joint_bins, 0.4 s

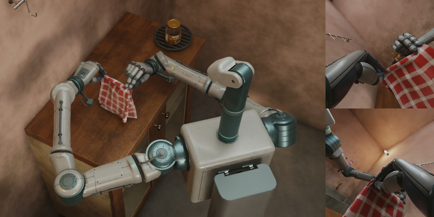R joints 60 -5 123 52 7 -97 -61, 434 226 1069, -58 78 -24, -17 18 97, 0, tips 16 43 122, 22 56 121, 7 53 125, -8 29 64, -17 31 56. L joints 109 101 78 110 -21 -47 -48, 516 316 1075, 45 -44 -78, -55 55 -63, 0, tips 18 -43 122, 23 -57 122, 6 -51 123, -8 -29 64, -17 -31 56. Torso joints 779. Camera -656 421 2358, 59 -18 -79, -27 -96 1

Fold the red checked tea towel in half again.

122 125 132 124 136 124 126 1 128 128 128 128 128 128 128 128 128 128 128 128 128 128 128 143 137 98 130 180 142 63 0 128 128 128 128 128 128 128 128 128 128 128 128 128 128 128 128
